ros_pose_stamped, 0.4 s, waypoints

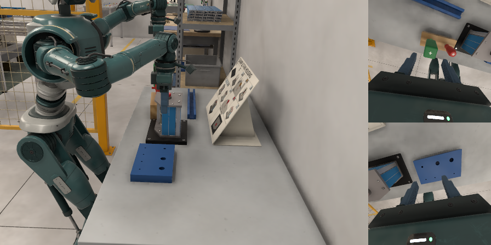R 410 -229 1002, 0 0 -100, 0 -100 0, 60. L 346 281 1085, 1 1 -100, 8 -100 -1, 64. Base. Camera 474 -1288 1390, 0 92 -39, 100 1 4
right_pose: {position: {x: 0.4095, y: -0.2293, z: 1.0023}, orientation: {x: 1.000, y: 0.000, z: 0.000, w: 0.001}}
right_gripper: {position: 0.0598}
left_pose: {position: {x: 0.3456, y: 0.2806, z: 1.0849}, orientation: {x: -0.999, y: -0.038, z: -0.004, w: 0.005}}
left_gripper: {position: 0.0638}
base: {forward: 0.0000, left: 0.0000, turn_left: 0.000}

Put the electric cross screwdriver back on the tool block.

finished: true
